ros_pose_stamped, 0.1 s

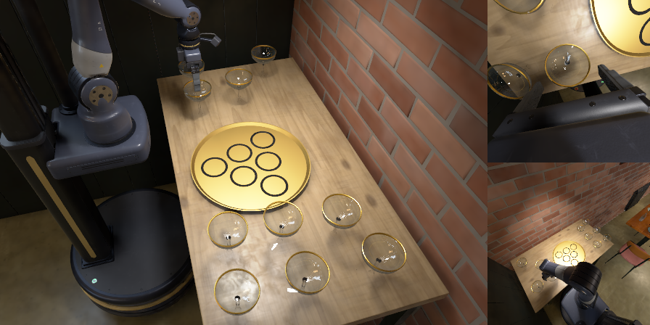R 362 106 167, -1 -1 -100, -1 -100 1, 110. Base. Camera 243 -945 888, 18 65 -74, 96 -27 -1
pose: {position: {x: 0.3622, y: 0.1064, z: 0.1671}, orientation: {x: 1.000, y: -0.005, z: -0.005, w: 0.006}}
gripper: {position: 0.1100}
base: {forward: 0.0000, left: 0.0000, turn_left: 0.000}

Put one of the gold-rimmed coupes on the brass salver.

pose: {position: {x: 0.3637, y: 0.1101, z: 0.1642}, orientation: {x: 1.000, y: -0.005, z: -0.005, w: 0.003}}
